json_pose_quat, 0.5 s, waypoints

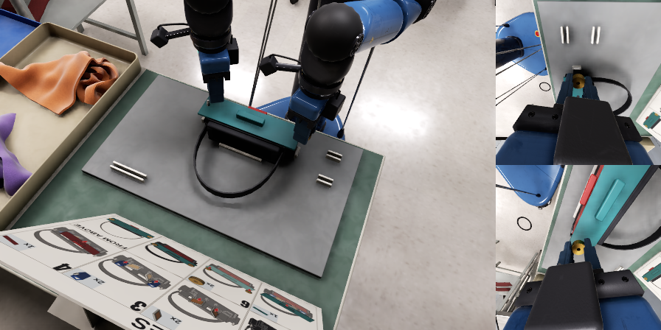R 451 -24 106, -1 0 -100, 70 71 0, 24. L 432 175 103, 0 0 -100, 100 0 0, 22. Base. Camera 825 291 632, -44 -27 -86, -56 83 3
{"right": {"position": [0.451, -0.024, 0.106], "rotation": [0.003, -0.378, -0.926, 0.001], "gripper": 0.024}, "left": {"position": [0.432, 0.175, 0.103], "rotation": [0.001, 0.707, 0.707, 0.002], "gripper": 0.022}, "base": [0.000, 0.000, 0.000]}

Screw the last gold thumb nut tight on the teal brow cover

{"right": {"position": [0.451, -0.022, 0.103], "rotation": [0.002, -0.373, -0.928, 0.002], "gripper": 0.012}, "left": {"gripper": 0.012}}
